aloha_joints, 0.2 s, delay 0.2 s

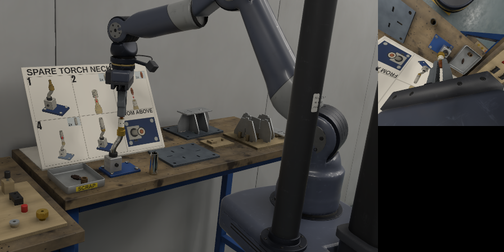R joints -35 42 64 0 74 151, 500 309 178, 0 0 -100, -90 43 0, 10. Torso joints 542. Base. Camera -654 675 513, 86 -43 -29, -43 -90 8
[-0.611, 0.739, 1.120, 0.001, 1.285, 2.629, 0.09, 0.542, 0.000, 0.000, 0.000]

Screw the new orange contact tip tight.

[-0.612, 0.740, 1.119, 0.001, 1.287, 2.630, 0.23, 0.542, 0.000, 0.000, 0.000]
